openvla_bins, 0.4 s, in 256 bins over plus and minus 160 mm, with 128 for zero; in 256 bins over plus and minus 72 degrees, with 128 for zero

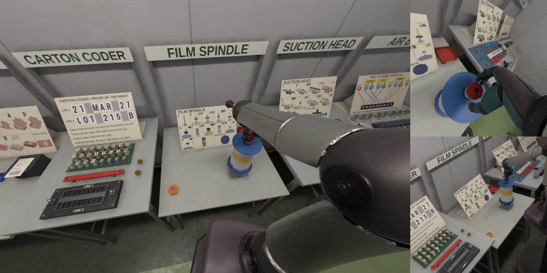R 215 1 657, 0 67 74, 84 -40 37, 57, tips 15 11 125, 24 83 126, 6 82 125, -10 40 66, -22 40 60. Base. Head 13 48. Camera 827, 0 -67 -74

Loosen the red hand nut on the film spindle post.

127 128 129 128 178 184 154 128 127 128 128 129 128 128 129 128 128 128 128 128 128 128 128 128 128 128 128
